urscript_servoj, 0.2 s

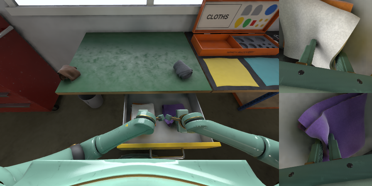R joints 23 51 -61 125 40 -89 4, 365 -219 681, 38 1 -93, 93 1 38, 13. L joints 24 4 -64 107 40 -127 18, 350 -14 700, 33 3 -94, -94 1 -33, 40. Torso joints 259. Base. Head 0 57. Camera 169 0 1280, 54 0 -84, 0 -100 0
servoj([0.4090, 0.8936, -1.0646, 2.1811, 0.6898, -1.5450, 0.0651]) # right
rq_move(225) # right
servoj([0.4121, 0.0765, -1.1241, 1.8672, 0.7000, -2.2203, 0.3194]) # left
rq_move(162) # left
set_torso([0.259])
set_base([0.000, 0.000, 0.0000])
set_head([0.0009, 0.9990])

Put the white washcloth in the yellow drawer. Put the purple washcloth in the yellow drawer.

servoj([0.4354, 0.8787, -1.0578, 2.1470, 0.7140, -1.5348, 0.0390]) # right
rq_move(236) # right
servoj([0.3889, 0.0510, -1.0761, 1.8662, 0.7642, -2.2800, 0.3119]) # left
rq_move(132) # left
set_base([0.000, 0.000, 0.0001])
set_head([0.0037, 0.9974])
